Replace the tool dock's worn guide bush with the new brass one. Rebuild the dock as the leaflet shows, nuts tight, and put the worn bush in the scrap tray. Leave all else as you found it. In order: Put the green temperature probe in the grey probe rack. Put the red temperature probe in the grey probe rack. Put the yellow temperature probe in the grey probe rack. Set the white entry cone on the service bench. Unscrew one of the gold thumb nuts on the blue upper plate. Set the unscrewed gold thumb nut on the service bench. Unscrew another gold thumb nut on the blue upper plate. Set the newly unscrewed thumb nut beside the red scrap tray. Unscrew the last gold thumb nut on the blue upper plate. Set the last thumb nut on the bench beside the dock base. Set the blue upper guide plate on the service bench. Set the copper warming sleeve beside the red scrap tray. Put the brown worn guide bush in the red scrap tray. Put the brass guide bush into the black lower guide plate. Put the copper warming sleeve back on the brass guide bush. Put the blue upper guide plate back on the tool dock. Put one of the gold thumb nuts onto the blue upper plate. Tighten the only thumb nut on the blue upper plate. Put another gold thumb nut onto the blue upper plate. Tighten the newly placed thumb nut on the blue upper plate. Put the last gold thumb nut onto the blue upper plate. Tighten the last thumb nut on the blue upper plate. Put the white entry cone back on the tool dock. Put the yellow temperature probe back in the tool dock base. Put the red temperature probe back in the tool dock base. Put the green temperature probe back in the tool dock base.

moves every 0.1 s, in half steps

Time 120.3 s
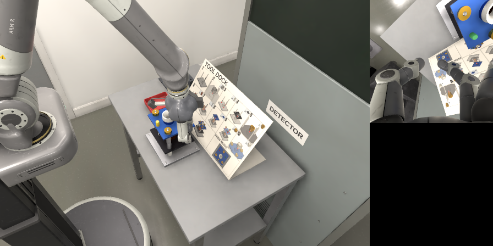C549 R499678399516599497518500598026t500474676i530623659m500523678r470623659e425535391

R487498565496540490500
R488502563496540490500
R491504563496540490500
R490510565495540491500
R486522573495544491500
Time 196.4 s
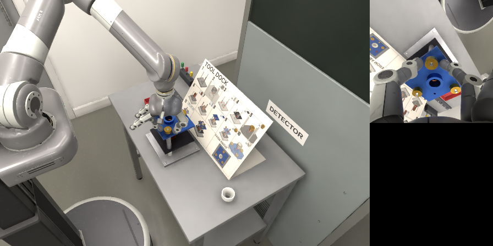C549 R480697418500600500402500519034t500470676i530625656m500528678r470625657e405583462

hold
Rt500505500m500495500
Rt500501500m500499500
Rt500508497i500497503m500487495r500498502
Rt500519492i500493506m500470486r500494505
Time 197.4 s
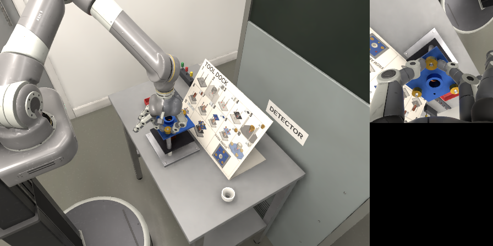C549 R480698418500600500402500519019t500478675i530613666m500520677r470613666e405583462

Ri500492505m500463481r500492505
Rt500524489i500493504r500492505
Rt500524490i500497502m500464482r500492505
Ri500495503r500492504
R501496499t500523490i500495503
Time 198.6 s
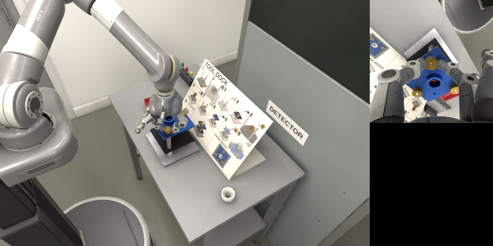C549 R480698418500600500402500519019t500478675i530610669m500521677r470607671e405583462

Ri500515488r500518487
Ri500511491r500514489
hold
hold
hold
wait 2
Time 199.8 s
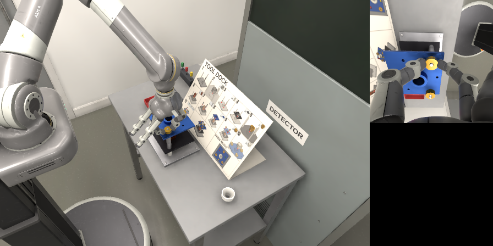C549 R480698418499600500417499444019t500478675i530626655m500520677r470627655e409571455

R501496499501388499500
R503496497501390499500
R503498497500390500500
R501498499500390500500
R503496500501390499500
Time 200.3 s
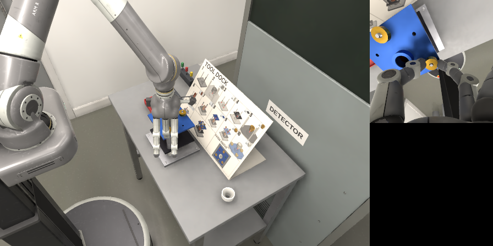C549 R480698418500600500509500400019t500478675i530626655m500520677r470627655e416557441

R503496500501390499500
R503498500500390500500e521470453
R503498500500390500500
R503498500500388500500
R503498500500388500500
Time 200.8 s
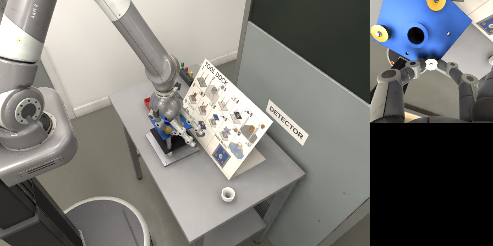C549 R480697417500600500592500461019t500477675i530626655m500520677r470627655e423549427

R503498503501390501500
R503498503501390501500
R501498501500390500500e517486462
R501498501500390500500
R500498503500390500500
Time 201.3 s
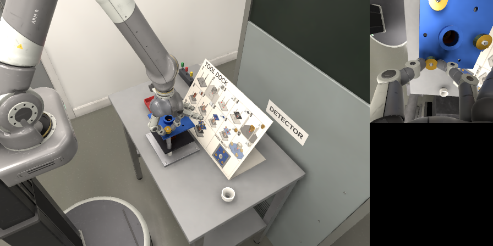C549 R481697418500600500579500562019t500477675i530626655m500520677r470627655e428544415

R500498503501388501500
R499498501501390501500
R499498501500390500500
R499498501500390500500e511496471
R500498500500390500500
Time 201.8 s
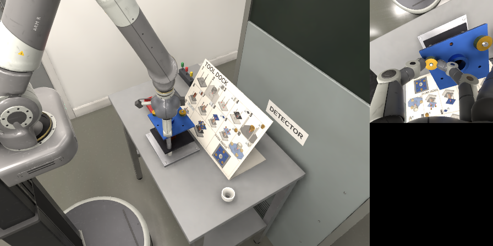C549 R481697418500600500483500599019t500477675i530626655m500520677r470627655e433542405

R500498500500390500500
R499498499500390500500
R499496499499390501500
R499494499500390500500
R500494500500398500500
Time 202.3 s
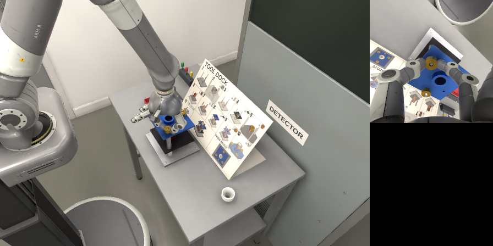C549 R480696418500600500405500532019t500477675i530626655m500520677r470626655e437542394

R500498500500438500500
R500500500500480500500
hold
hold
hold
hold
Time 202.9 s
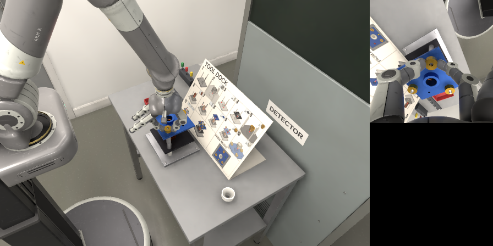C549 R480696418500600500400500505019t500477675i530626655m500520677r470626655e438542392

hold
hold
R500496500
R500490500
R499478499
R500468497500502500500e476484495
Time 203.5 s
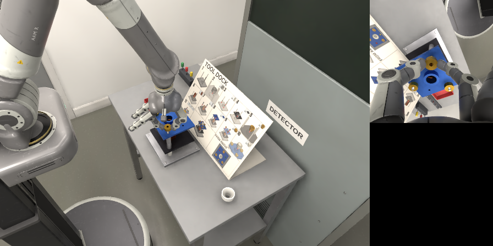C549 R480693418500600500400500506019t500477675i530626655m500520677r470626655e436540391

R506464489500516500500e473484495
R512468481500534500500
R519482465501560501500
R527498453501580501500
R527510447499588501500
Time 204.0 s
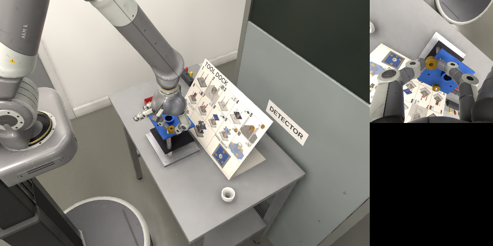C549 R485688409500600501416500555019t500477675i530626655m500520677r470626655e432538389

R527518447499588501500
R528522449499588499500
R530526447499588499500
R530528447500588500500e529522514
R527530447500588500500
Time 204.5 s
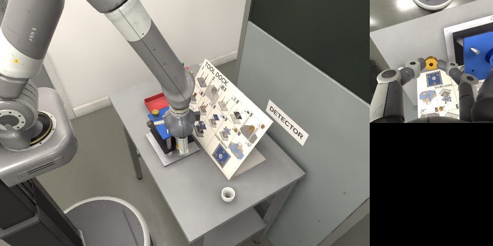C549 R493695394499600500487500599019t500477675i530626655m500520677r470626655e439542391

R528532449499588499500
R527534447499588499500
R528536449500588500500
R528538449500588500500
R528540449499588499500
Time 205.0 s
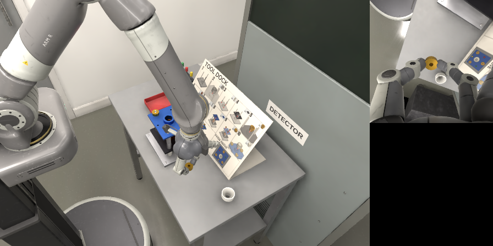C549 R501705380499600500567500574019t500477675i530626656m500520677r470626655e450551393

R527544447499588499500e544544511
R527546447499588499500e546548511
R528548449500588497500e545552507
R528552449500588497500
R527556447500586500500
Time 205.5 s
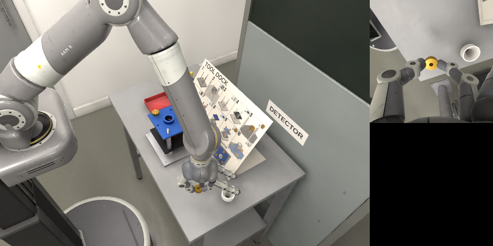C549 R509719365500600500600500497019t500477675i530626656m500520677r470626655e463566396

R526560451500582500500
R523564457499574499500
R516558471500550497500
R509548483500528497500
R503534494
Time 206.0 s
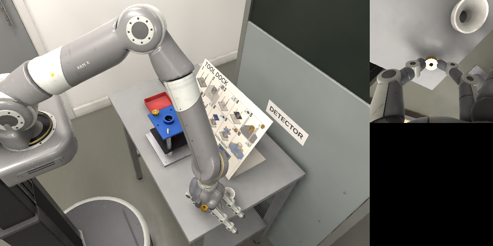C549 R513735357499600500586501449019t500477675i530626656m500520677r470626655e473583395

R500522500499502499500
R499512501
R499508501
hold
hold
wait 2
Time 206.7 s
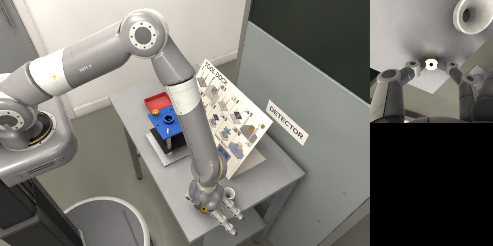C549 R513737357500600500586500449019t500477675i530626656m500520677r470626655e475585395

R500500500t500512496m500482493
Rt500499500m500499500
R500498500t500498500m500501500
R500496500t500497500m500502500
R500494500t500497500m500503500
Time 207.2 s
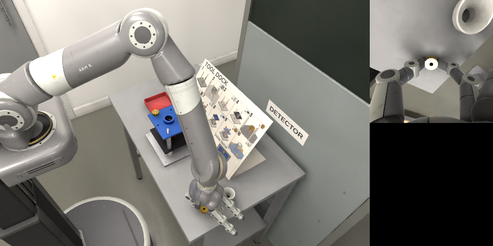C549 R513737357500600500586500449025t500474675i530626656m500523678r470626655e474585395

R500488500t500495500m500506500
R500478500t500495500i500499501r500499501
R499470501500502500500
R493458510500510500500
R487446524500522500500i500499501m500501500r500499501e470464542
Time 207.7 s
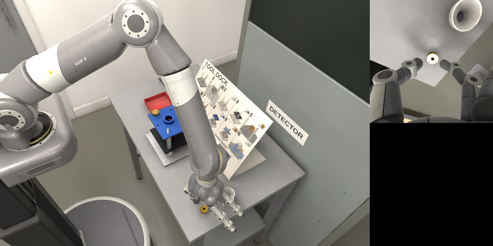C549 R512728358500600500583500444035t500469676i530625656m500528678r470626656e471580397

R476436547500542500500
R464432567501562501500
R457434579501576501500
R452438586499582501500
R451442590499584501500
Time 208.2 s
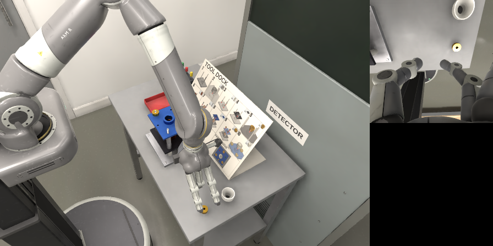C549 R502710378501600500531499405036t500469676i530625657m500529678r470625657e454567418

R451448590501584501500
R452452586501584501500e408492589
R454456585500582503500
R453460588500580503500
R454464585500580503500
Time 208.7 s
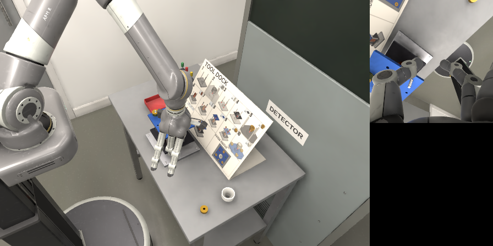C549 R488697402500600500454500411036t500469676i530625657m500529678r470625657e428564442

R455466584500580500500
R455468584500580500500
R452472586501582501500
R454476585501582501500
R455482584500580503500
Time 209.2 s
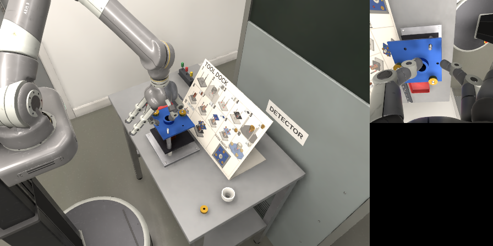C549 R476689425501600500405501470036t500469676i530625657m500529678r470625657e399570456

R455490584500578503500
R458500578500572500500
R470518559500554500500
R482532536501534501500
R492540515501516501500
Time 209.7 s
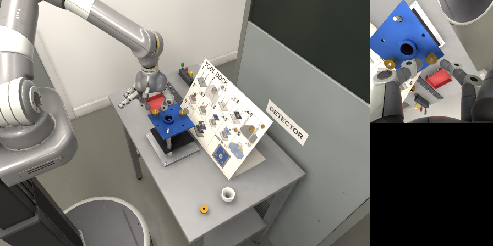C549 R467693441500600500402500521036t500469676i530625657m500529678r470625657e380584465

R500538503
R500528500
R500516500
hold
R500502497
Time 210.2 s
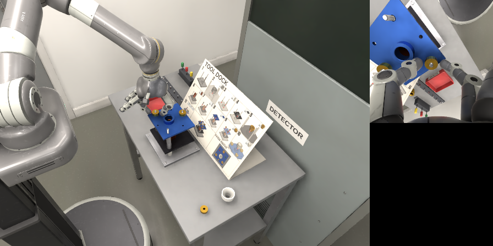C549 R467698441500600500402500521036t500469676i530625657m500529678r470625657e381588466

hold
hold
Rt500504500m500495500
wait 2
Rt500504500m500495500
Rt500504500m500495500
Rm500499500
